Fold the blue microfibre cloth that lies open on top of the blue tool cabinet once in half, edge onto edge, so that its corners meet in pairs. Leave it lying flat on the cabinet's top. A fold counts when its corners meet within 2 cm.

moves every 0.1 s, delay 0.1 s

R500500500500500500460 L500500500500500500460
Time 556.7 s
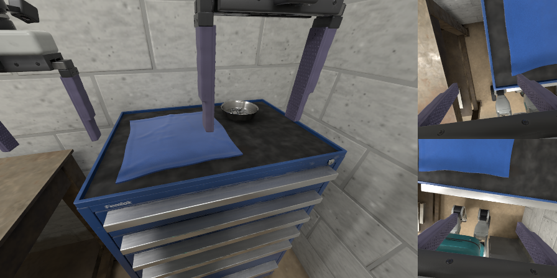C533 R520528298500600500597500525128e586496291 L430543306500600500597500525128e393509250

R500502505500502500460e501498498 L501500503500502500460
R499504513500506500460e502496496 L503500507500506501460e505496503
R498507522501511501500e502494494 L505501512501511501500e509493504
R497511530501514502460e501492493 L506501516501514501460e512491505
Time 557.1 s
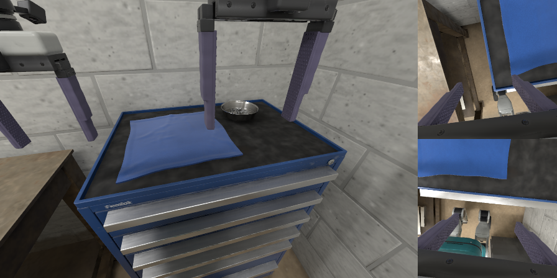C533 R519529302500600500598500518111e586495290 L431544308499600500598501519096e394509251

R496513538501518502460e498492494 L508502519501518502460e516489508
R496515545502523502460e494497500 L510502523501523502465e519487509
R496516548502526502460e491503506 L510503526502526502500e521486508
R496518550502527503460e488506510 L510503527502527503500e521490509
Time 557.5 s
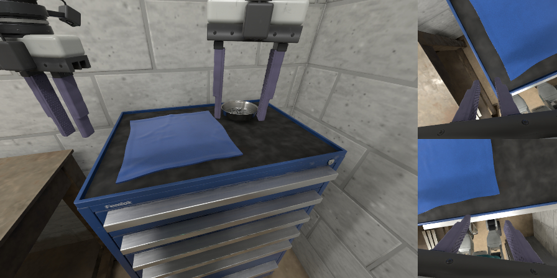C533 R518535319497600502599503488063e585492288 L434544317498600501599503488032e401504254

R495518550502528503480 L510504526502528503500e520498513
R495518549503530503500 L510505525502530503500
R495517547503531503500 L509506525503531502500
R495516545502531503500 L510507524502531502500
